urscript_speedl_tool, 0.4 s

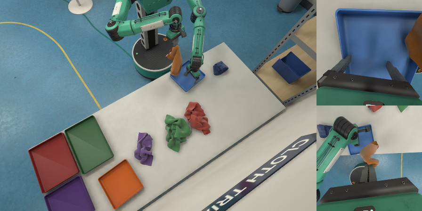R 101 907 768, 8 99 -10, -77 0 -63, 2. L 251 1218 702, 0 100 -1, -53 1 85, 108. Base. Camera 2015, -1 94 35, 100 1 0

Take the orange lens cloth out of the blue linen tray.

speedl(in_tool([0.011, 0.015, -0.017, 0.00, 0.00, 0.00]), a=5) # right
rq_move(255) # right
speedl(in_tool([0.000, 0.000, 0.000, 0.00, 0.00, 0.00]), a=5) # left
rq_move(5) # left
set_base([0.000, 0.000, 0.000])
